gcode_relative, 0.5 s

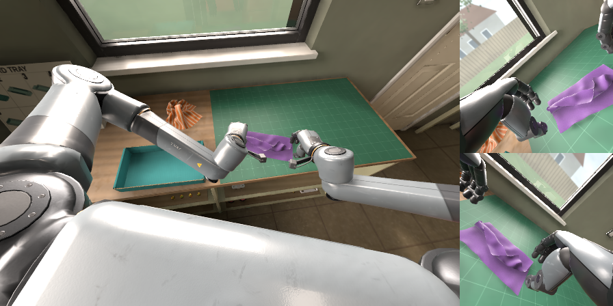R 468 -183 925, 24 1 -97, 96 12 24, 37, tips 17 20 123, 26 74 125, 6 73 125, -15 73 121. L 466 31 924, 26 0 -97, -96 -4 -26, 37, tips 17 -20 124, 26 -74 124, 6 -73 125, -15 -74 121. Base. Head 10 60. Camera 116 11 1428, 49 9 -87, 17 -98 0

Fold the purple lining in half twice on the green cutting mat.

T1 G91 G1 X30.4 Y20.4 Z-9.1 A-0.9 B3.4 C14.2 S36.6
T2 G91 G1 X28.0 Y-7.7 Z-10.6 A-2.0 B0.1 C-1.0 S36.8
